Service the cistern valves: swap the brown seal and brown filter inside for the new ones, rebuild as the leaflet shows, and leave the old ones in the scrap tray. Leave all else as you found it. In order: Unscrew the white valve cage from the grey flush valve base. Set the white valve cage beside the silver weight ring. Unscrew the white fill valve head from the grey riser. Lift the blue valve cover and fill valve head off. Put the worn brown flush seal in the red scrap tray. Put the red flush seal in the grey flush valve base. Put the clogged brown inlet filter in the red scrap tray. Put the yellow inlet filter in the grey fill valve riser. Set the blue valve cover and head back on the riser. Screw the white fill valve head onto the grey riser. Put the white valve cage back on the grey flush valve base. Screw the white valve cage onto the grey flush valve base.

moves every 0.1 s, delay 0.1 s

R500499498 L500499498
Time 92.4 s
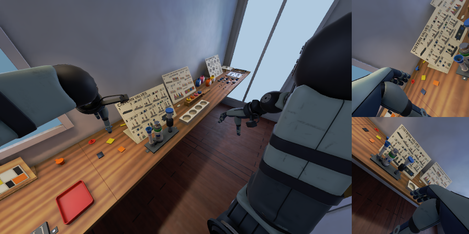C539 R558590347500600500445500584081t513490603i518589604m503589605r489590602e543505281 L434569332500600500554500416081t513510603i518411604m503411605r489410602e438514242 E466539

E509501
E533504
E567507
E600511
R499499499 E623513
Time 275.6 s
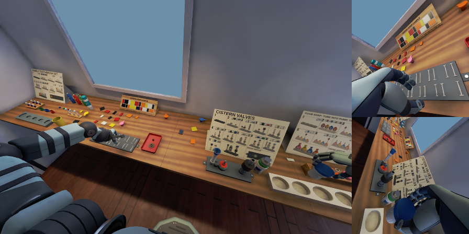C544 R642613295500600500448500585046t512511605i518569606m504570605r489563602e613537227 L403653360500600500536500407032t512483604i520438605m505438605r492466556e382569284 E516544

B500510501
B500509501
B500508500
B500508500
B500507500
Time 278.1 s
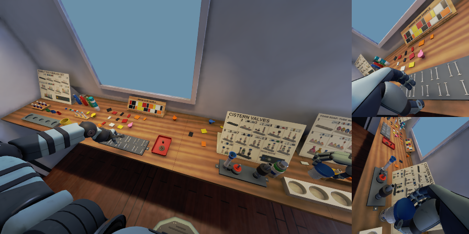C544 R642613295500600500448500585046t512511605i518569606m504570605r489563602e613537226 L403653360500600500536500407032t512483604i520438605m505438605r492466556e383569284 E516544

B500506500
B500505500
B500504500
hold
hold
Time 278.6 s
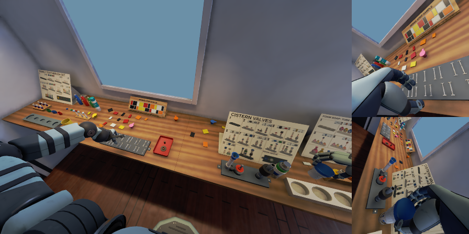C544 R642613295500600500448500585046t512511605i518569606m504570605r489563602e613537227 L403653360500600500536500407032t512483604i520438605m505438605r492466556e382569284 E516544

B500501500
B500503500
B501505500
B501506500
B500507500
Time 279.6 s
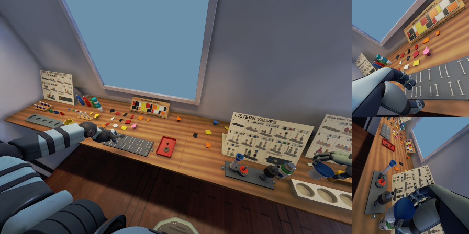C544 R642613295500600500448500585046t514511604i518569606m504570605r489563603e613537227 L402653360500600500536500407032t512483604i520438605m505438605r492466556e382569284 E516544

B500510500
B500510500
B500509500
Rt500520496i499487499r500497499 B500509500
B500507500
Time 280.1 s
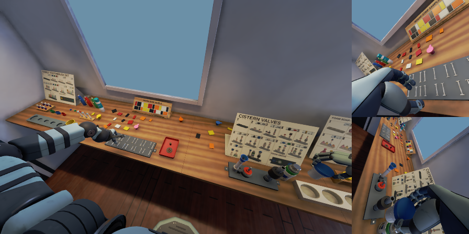C544 R642613295500600500448500585046t514511604i518569605m504570605r489564603e613537227 L403653360500600500536500407032t512483604i520438605m505438605r492466556e382569284 E516544

B500506500
B500505500
Rt499521496i499487498r501499500
hold
B500501500
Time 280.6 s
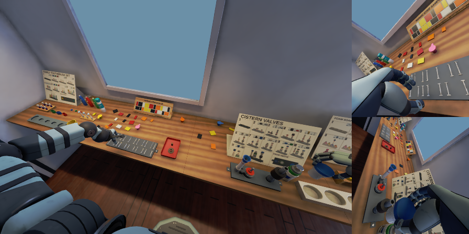C544 R642613295500600500448500585046t513511604i517569606m503570605r489563602e613537227 L403653360500600500536500407032t512483604i520438605m505438605r492466556e382569284 E516544

B500502500
B500503500
Rt500520497i499489499 B500505500
B500507500
B500508500
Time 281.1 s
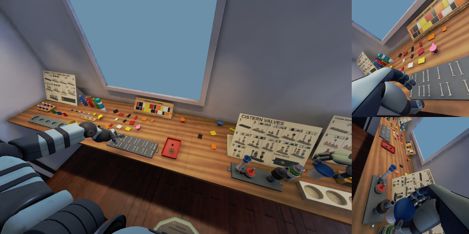C544 R642614295500600500448500585046t512511604i517569605m503570605r490563602e613537227 L402653360500600500536500407032t512483604i520438605m505438605r492466556e382569284 E516544

B500508500
B500509500
Rt500522496i500488499 B500510500
B500511500
B500511500
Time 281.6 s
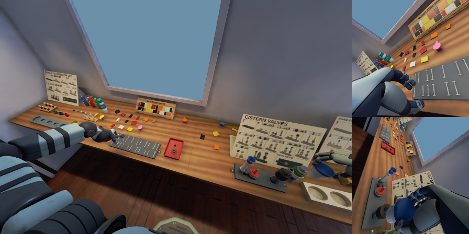C544 R642613295500600500448500585046t512511604i518569605m504570605r490563602e613537227 L402653360500600500536500407032t512483604i520438605m505438605r492466556e382569284 E516544

B500511501
B500510501
B500509500
B500509500
B500508500
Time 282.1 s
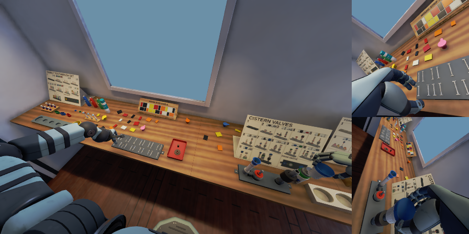C544 R642613295500600500448500585046t512511604i518569605m504570605r490563602e613537227 L403653360500600500536500407032t512483604i520438605m505438605r492466556e383569284 E516544

B500507500
B500505500
B500504500
hold
Rt502521496r500498500
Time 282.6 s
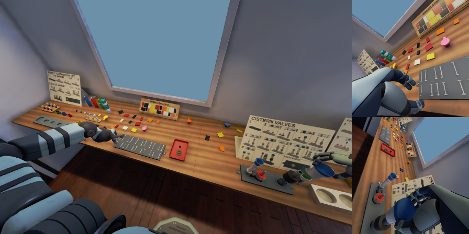C544 R642613295500600500448500585046t512511604i518569605m504570605r490563602e613537227 L403653360500600500536500407032t512483604i520438605m505438605r492466556e382569284 E516544

B500501500
B500503500
B500504500
Rr500500499 B500505500
B500507500
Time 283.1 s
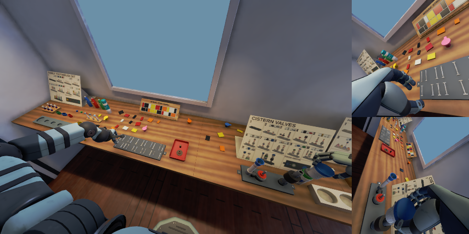C544 R642613295500600500448500585046t512511604i518569606m504570605r489563603e613537227 L402653360500600500536500407032t512483604i520438605m505438605r492466556e382569284 E516544

B500508500
B500509500
B500509500
B500510500
B500511500
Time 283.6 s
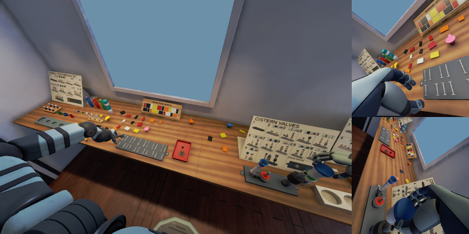C544 R642613295500600500448500585046t512511604i518569606m504570605r489564602e613537227 L403653360500600500536500407032t512483604i520438605m505438605r492466556e382569284 E516544

B500511500
B500510500
B500510500
B500510500
B500509500
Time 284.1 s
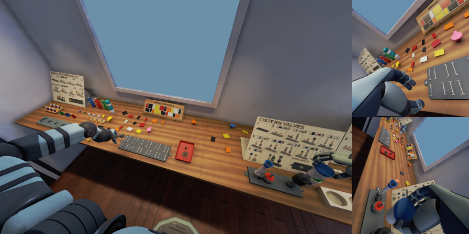C544 R642613295500600500448500585046t512511604i518569606m504570605r489564602e613537227 L403653360500600500536500407032t512483604i520438605m505438605r492466556e382569284 E516544

B500508501
B500507501
B500506500
B500505500
hold
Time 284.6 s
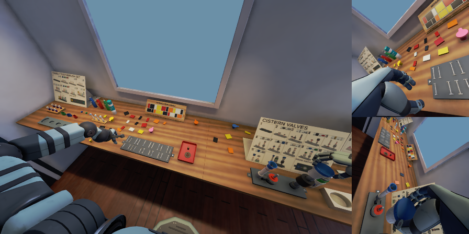C544 R642613295500600500448500585046t512511604i518569606m504570605r489564602e613537227 L403653360500600500536500407032t512483604i520438605m505438605r492466556e382569284 E516544

B500501500
B500501500
B500502500
B500503500
B500505500
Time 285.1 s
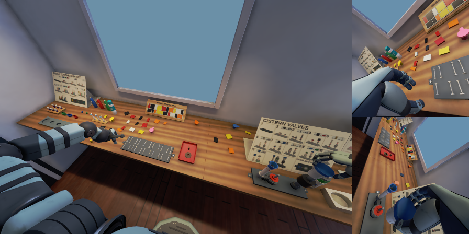C544 R642614295500600500448500585046t512511604i518569606m504570605r489564602e612537227 L402653360500600500536500407032t512483604i520438605m505438605r492466556e382569284 E516544

B500506500
B500508500
B500509500
B500509500
B500510500
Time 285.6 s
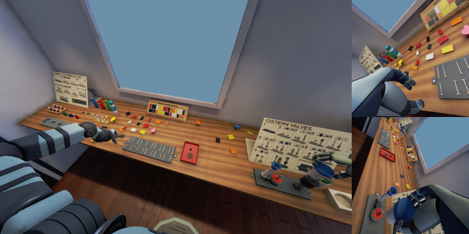C544 R642613295500600500448500585046t512511604i518569606m504570605r489564602e613537227 L403653360500600500536500407032t512483604i520438605m505438605r492466556e382569284 E516544

B500510500
B500511500
B501510500
B501510500
B500510500
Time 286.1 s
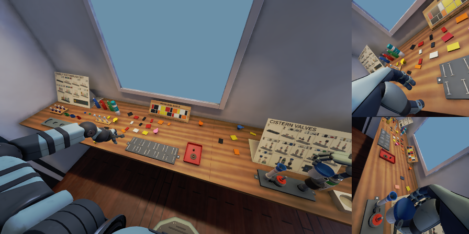C544 R642613295500600500448500585046t512511604i518569606m504570605r489564602e613537227 L403653360500600500536500407032t512483604i520438605m505438605r492466556e382569284 E516544

B500509500
B500508500
B500507500
B500506500
B500504500
